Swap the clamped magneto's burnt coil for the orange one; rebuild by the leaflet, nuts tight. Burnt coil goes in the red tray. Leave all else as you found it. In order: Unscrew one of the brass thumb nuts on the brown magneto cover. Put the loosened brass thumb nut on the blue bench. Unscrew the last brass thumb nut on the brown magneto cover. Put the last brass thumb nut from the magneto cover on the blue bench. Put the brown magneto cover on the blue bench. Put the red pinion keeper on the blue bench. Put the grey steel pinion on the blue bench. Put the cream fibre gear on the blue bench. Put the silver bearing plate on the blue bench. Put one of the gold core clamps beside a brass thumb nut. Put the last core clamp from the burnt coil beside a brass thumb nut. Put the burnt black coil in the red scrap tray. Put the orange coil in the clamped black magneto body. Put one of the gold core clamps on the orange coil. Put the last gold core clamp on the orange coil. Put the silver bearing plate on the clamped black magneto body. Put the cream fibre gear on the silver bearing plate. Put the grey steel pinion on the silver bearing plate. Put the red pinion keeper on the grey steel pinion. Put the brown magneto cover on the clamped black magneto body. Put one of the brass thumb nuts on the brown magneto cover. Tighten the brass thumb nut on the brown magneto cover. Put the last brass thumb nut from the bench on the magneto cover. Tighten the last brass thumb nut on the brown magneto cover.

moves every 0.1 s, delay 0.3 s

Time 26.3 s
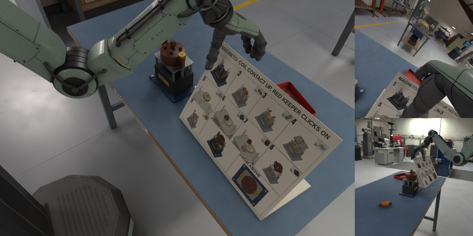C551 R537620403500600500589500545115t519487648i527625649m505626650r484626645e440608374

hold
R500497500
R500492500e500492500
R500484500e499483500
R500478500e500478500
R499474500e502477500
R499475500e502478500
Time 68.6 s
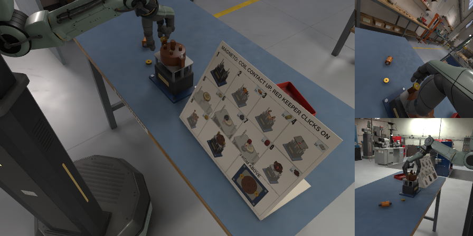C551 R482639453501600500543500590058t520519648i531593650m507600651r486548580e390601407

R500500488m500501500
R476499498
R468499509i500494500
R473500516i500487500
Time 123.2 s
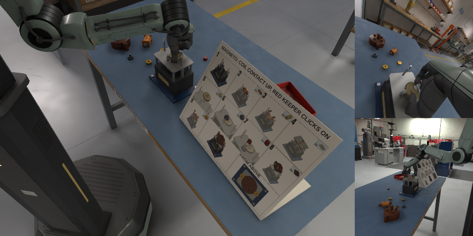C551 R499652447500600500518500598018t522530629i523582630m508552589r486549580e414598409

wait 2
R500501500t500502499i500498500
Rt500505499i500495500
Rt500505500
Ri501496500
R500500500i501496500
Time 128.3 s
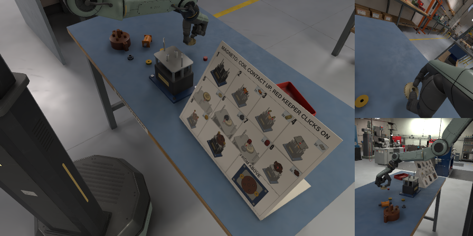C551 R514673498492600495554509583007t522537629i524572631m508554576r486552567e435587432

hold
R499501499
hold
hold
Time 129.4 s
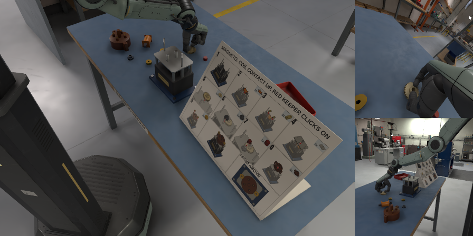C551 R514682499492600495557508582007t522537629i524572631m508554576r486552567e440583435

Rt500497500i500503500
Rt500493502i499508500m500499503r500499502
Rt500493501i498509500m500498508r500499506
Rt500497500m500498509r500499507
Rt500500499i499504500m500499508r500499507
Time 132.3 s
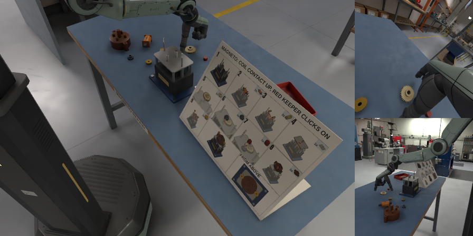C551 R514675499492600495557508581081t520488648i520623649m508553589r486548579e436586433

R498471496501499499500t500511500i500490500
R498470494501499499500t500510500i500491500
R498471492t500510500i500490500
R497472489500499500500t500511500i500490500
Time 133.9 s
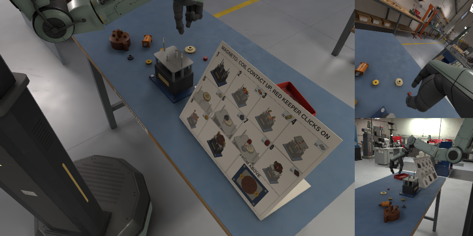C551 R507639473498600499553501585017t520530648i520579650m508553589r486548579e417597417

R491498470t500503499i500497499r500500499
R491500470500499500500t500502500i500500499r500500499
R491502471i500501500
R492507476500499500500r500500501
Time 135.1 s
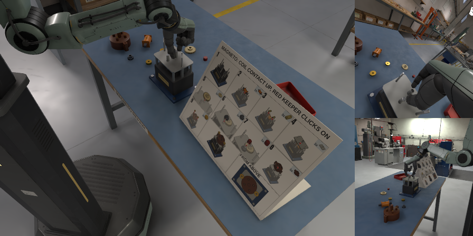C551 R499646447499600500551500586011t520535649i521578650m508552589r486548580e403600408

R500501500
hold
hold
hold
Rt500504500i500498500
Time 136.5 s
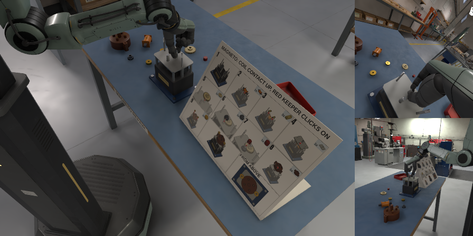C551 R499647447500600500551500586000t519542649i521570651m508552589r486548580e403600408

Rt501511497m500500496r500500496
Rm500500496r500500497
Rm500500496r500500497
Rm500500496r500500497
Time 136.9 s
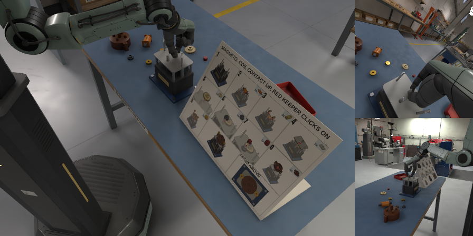C551 R499647447500600500551500586000t520543648i522569650m508552586r486548577e403600408

Rm500500496r500501497
Rm500500496r500501497
hold
Rm500501497r500501497
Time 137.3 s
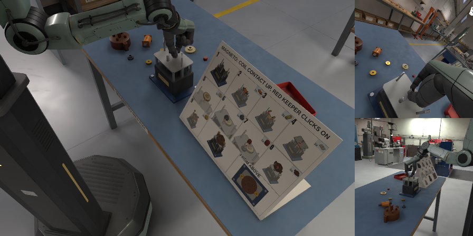C551 R499647447500600500551500586000t520543648i522569650m508552581r486549573e403600408

hold
hold
R500495500m500501499r500502499
R500490500
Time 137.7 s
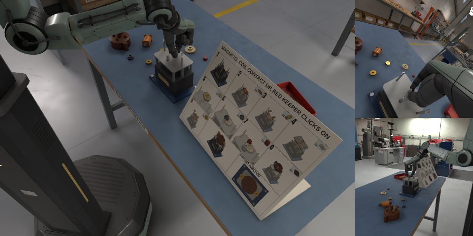C551 R499647447500600500551500586000t520543648i522569650m508553577r486550569e403600408

R500484500
R500479500
R500476500
R500476501
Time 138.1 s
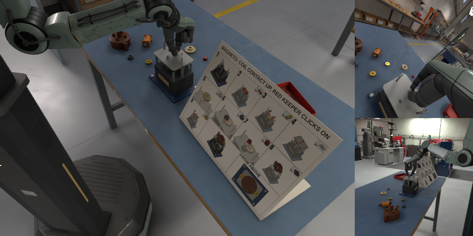C551 R499644447500600500551500586000t520543648i522569650m508554576r486552568e404600408

R500479501
R500482500
R500490500
R500497500
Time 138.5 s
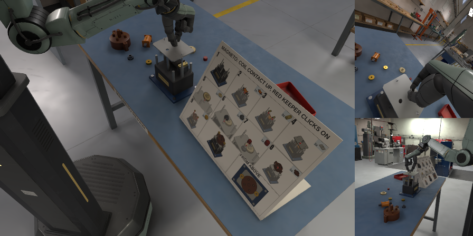C551 R499635447500600500551500586000t519543648i522569650m508554576r486552568e405600408

hold
hold
R500495512
R500491527
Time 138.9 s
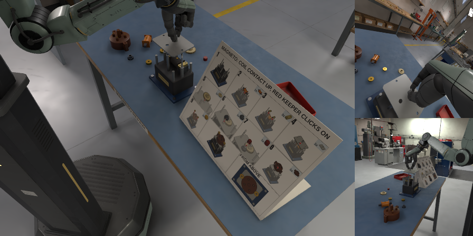C551 R499630447500600500551500586000t519543648i522569650m508554576r486552568e407599409

R499493540
R499497549
R499500553
R499502553
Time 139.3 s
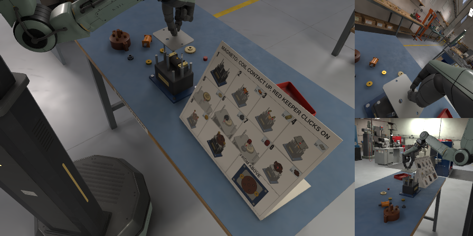C551 R499628455500600500551500586000t519543648i522569650m508554576r486552568e408599410

R500504552501500500500
R500506552
R499509552501500500500
R499511552
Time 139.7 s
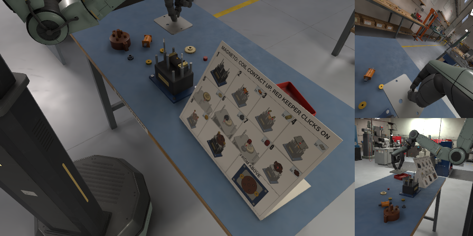C551 R499629479499600499551501586000t519543648i522569650m508554576r486552568e413598416

R499515550501500500500
R499519548
R500524546502500500500
R500528543
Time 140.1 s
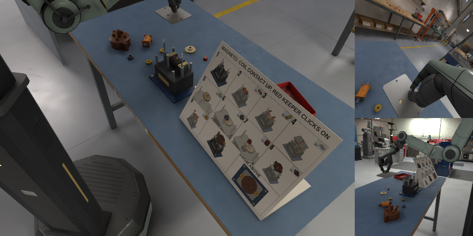C551 R499633502498600499550501586000t519543648i522569650m508554576r486552568e419595425

R500533537501500500500
R499537532
R500539524
R500539516
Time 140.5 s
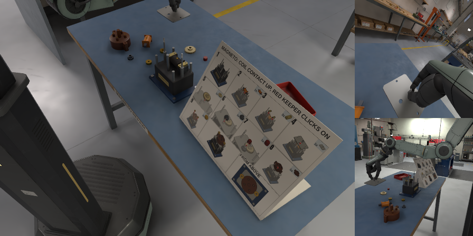C551 R498645522497600500550502586000t519543648i522569650m508554576r486552568e424591435

R500537511502500500500
R500534506
R501531502
R501526501t502510497
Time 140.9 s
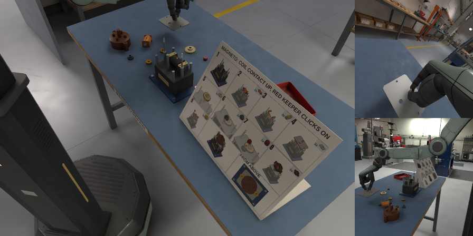C551 R498663532496600500550502587000t519543648i522569650m508554576r486552568e429586444

R501519500
R500512499
hold
hold
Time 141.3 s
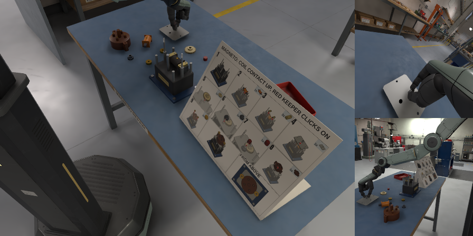C551 R498675534496600501550501587000t519543648i522569650m508554576r486552568e434580450

hold
hold
Rt501505499i500495499
Rt500501500i500501500
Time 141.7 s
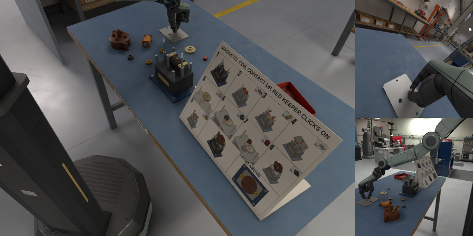C551 R498677534497600501550501587000t520543648i522569650m508554576r486552568e436579451

R500500499t500499500
hold
Rt500499500i500501500
Rt500499500
R500500500t500495500i499505500m500500501r500500501
Rt500491500i499508500m500500502r500498505
Rt500489500i498511500m500499508r500499506
Rt500488500i498511500m500499505r500499506
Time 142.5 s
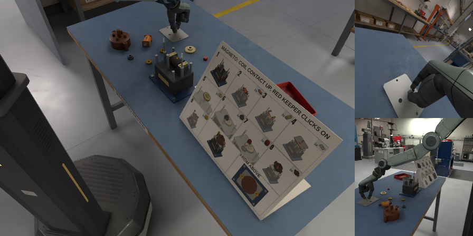C551 R498677533497600501550501587002t519541648i522572650m508554576r486552568e436579451

Rt500488500i499511500m499499508r500499506
Rm499500506r500498505
Rm500500506r500498504
hold
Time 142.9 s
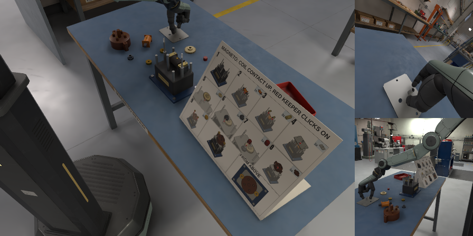C551 R498677533497600501550501587019t519530648i520583650m508553582r486551574e436579451

hold
hold
R500496500
R500488500
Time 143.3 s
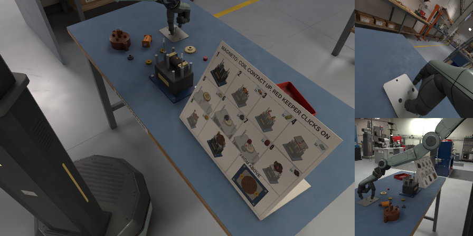C551 R498677533497600501550501587031t519522648i520591650m508552589r486548580e436579451

R500480499500501500500
R500474498500503500500
R500472494499504500500
R501471488499505500500
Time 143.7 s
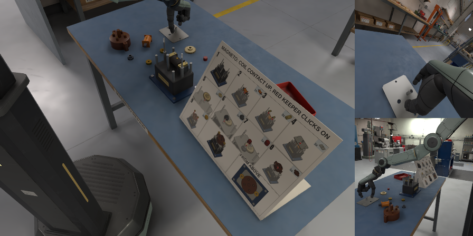C551 R498674533497600501550501586031t519522648i520591650m508552589r486548580e434580449

R501470483500507499500
R502471473500508499500
R503472464499507500500
R503476458499507500500
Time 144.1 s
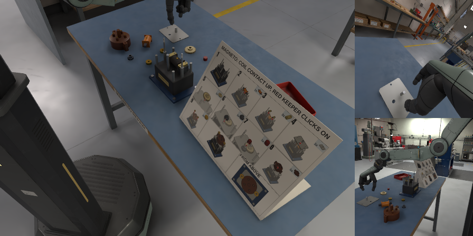C551 R499663530497600501555501583031t519522648i520591650m508552589r486548580e428587443

R504481454499507500500
R503486452499506501500
R504489452499505500500
R504492452499505500500
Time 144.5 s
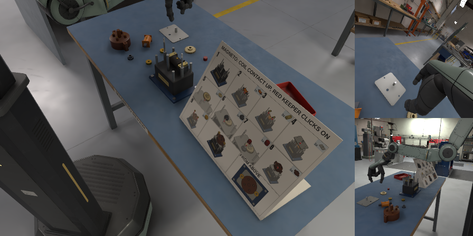C551 R500649513499600502566499575031t519522648i520591650m508552589r486548580e420593432

R504493451499505500500
R504495450499504500500
R504497450499504500500
R504498451498504500500
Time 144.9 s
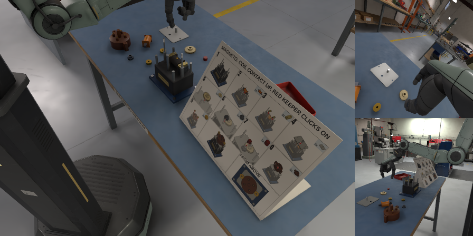C551 R501644492499600502572499570031t519522648i520591650m508552589r486548580e412597421

R504499450498504500500
R504499450499504500500
R504500450499504500500
R504503451499504500500
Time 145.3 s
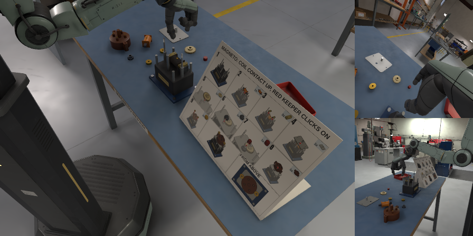C551 R503642469500600501576499565031t519522648i520591650m508552589r486548580e406599413

R504508453499505500500
R503519467499504500500
R501530486499502500500
R500529497
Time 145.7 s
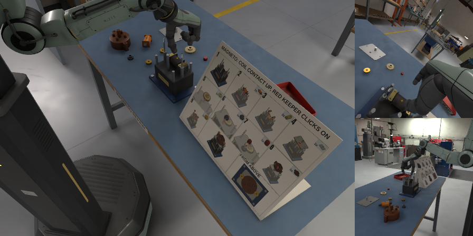C551 R504643447500600501580499560031t519522648i520591650m508552589r486548580e400600409

R500518501
R500509501
hold
hold
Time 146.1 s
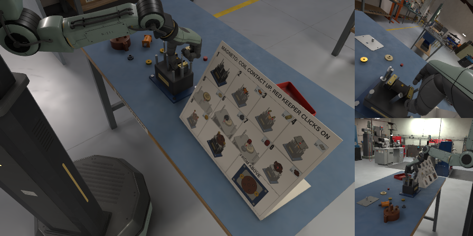C551 R505654441500600500582500558031t519522648i520591650m508552589r486548580e398600408

hold
hold
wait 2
Rt500504500i500497500
Rt500506500i500495500
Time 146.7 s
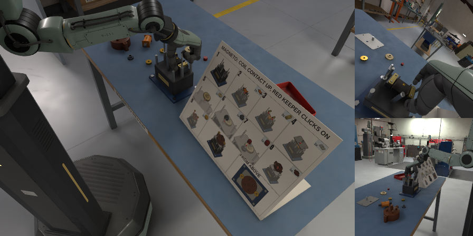C551 R505655441500600500582500558031t519522648i520591650m508552589r486548580e398600408

Ri500495500
Rt500504500i500494500
Rt500503500i500494500
Rt500503500i500494500
Rt500499500i501494500
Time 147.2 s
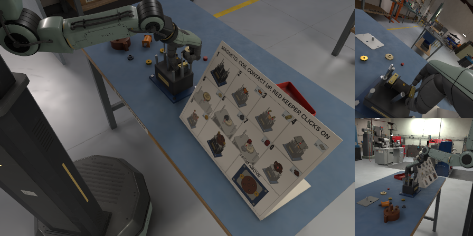C551 R505655441500600500582500558024t519527648i520586650m508552589r486548580e398600408

Rt500501500i500497500
Rt501509499i501491498m500500499r500500498
Rt501517496i502485495m500500496r500500496
Rt502520495i503482494
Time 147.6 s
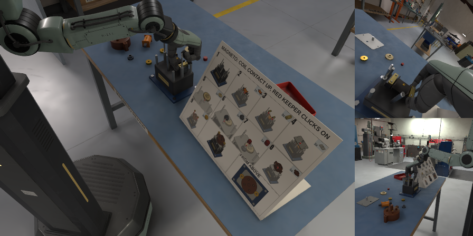C551 R505655441500600500582500557019t519528649i520581650m508552589r486548580e398600408

Rm500500496r500500496
Rt502520495i503481495m500500496r500500497
R500500500m500500496r500500497
Rm500500496r500501497
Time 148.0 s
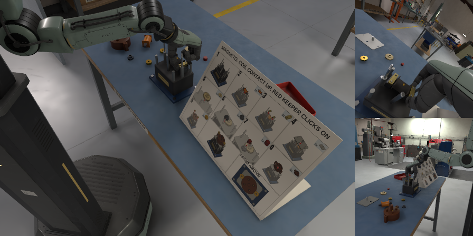C551 R505655441500600500582500557017t519530648i520579650m508553586r486548576e398600408

hold
Rm500500496r500501497
R500499500
R500496500m500501497r500501497
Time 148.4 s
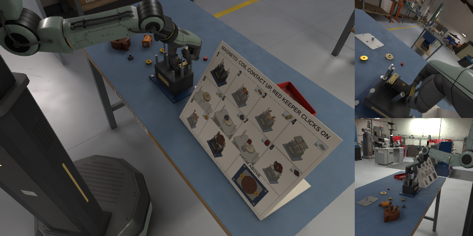C551 R505655441500600500582500557017t519530648i520579650m508553581r486549572e398600408

R500491500
R500484500
R500481500r500502499
R500482500
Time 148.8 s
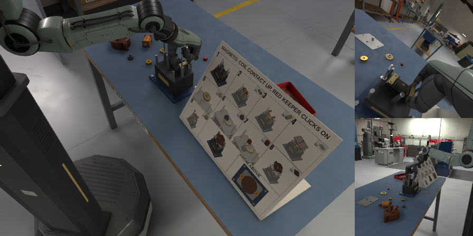C551 R505654441500600500582500557017t519530648i520579650m509553577r486550569e398600408

R500486500
R500493500
hold
hold
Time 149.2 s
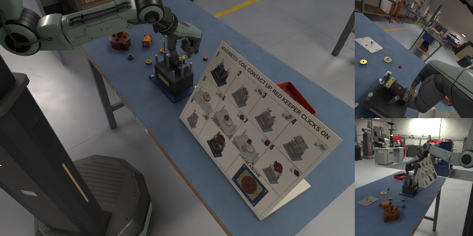C551 R505647441500600500582500557017t519530648i520579650m508554576r486552567e398600408

R499486502
R495473505
R486469514
R475472525
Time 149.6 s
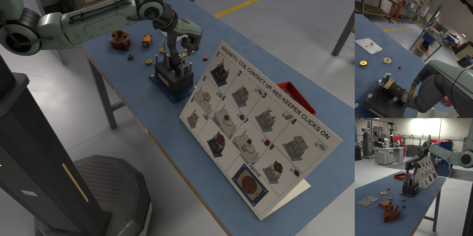C551 R505645441500600500582500557017t519530648i520579650m508554576r486552567e398600408

R468484533
R464499536
R464509536
R465515535
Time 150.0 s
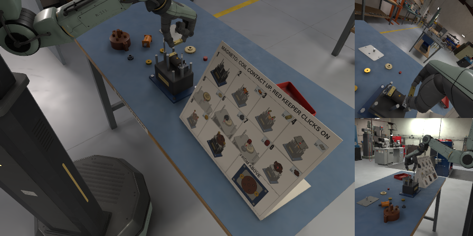C551 R500634446501600500582500557017t519530648i520579650m508554576r486552567e396601408

R468524532
R471532529
R476539524
R481544519501501500500
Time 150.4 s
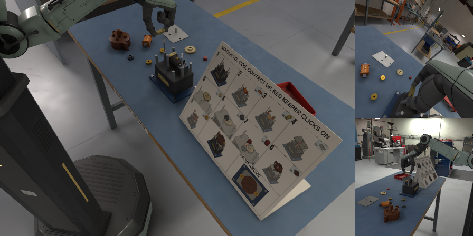C551 R483635464501600499582500557017t519530648i520579650m508554576r486552567e387601405

R487549513
R491551509
R495549505
R498544502
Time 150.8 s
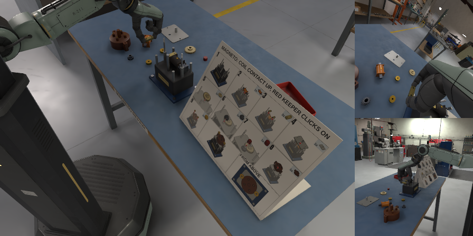C551 R472652475500600499582500557017t519530648i520579650m508554576r486552567e383600400

R499532500
R500518499
R500508499
hold
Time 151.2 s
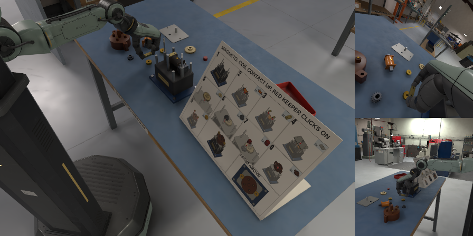C551 R469671477500600499582500557017t519530648i520579650m508554576r486552567e384600400

hold
R501500500
Rt502515497i502485496
Rt501505499i501495499
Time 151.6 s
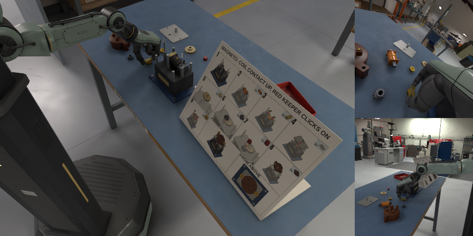C551 R469678477500600500582500557017t519530648i520579650m508554576r486552567e384600401

Rt500499500i500501500
hold
Ri500501500
Rt500499500
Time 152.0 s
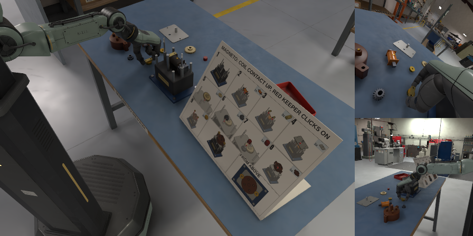C551 R469678477500600500582500557018t520529649i520579650m508554576r486552567e384600401

Rt500497500i500502500
Rt500493500i499508500m500499504r500498504
Rt500492500i499510499m500499508r500498506
Rt500495500i499507499m500498509r500499506
Rt500499500m499500507r500499507
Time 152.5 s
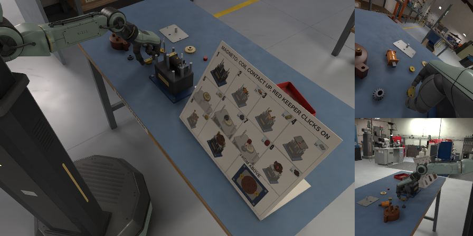C551 R469678477500600500582500557021t519527649i520582650m508554576r486552567e384600401

Rt500501500m499500505r500499506
R500498500r500498505
R500491500m500500502
R500483500
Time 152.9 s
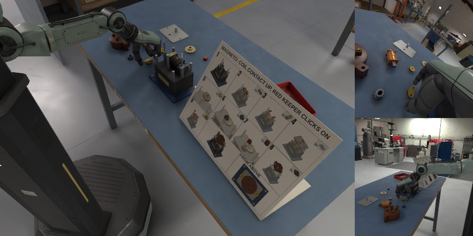C551 R469678477500600500582500557032t519520649i519591650m508552586r486550575e384600401

R500474500
R499466500
R500458500
R501452499
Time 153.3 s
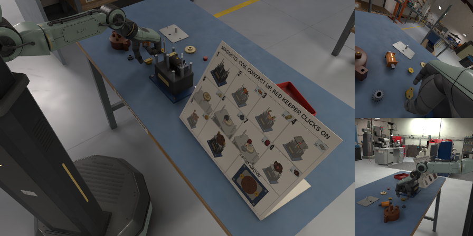C551 R469674478501600500582499557031t519521649i519592650m508552589r486548579e384600400

R503451498
R507452495
R515456488
R523463482
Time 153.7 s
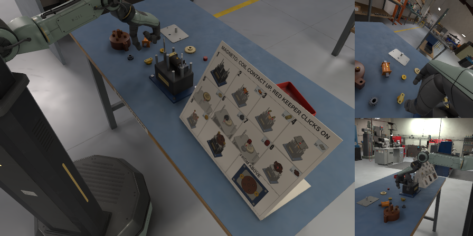C551 R469656477501600500582499557031t519521649i519592650m508552589r486548579e382600399

R530477475
R536489470
R538496468
R537502470
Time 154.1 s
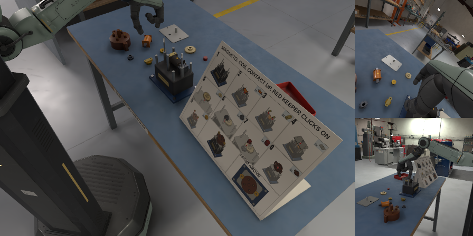C551 R474639473501600500582499557031t519521649i519592650m508552589r486548579e385600402

R526519479
R514535488
R505541495
R500538499
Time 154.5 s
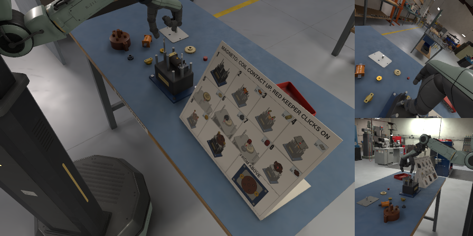C551 R491634459500600501582500557031t519521649i519592650m508552589r486548579e392601407

R498528501
R499516501
R499507501
R499503500500500500500
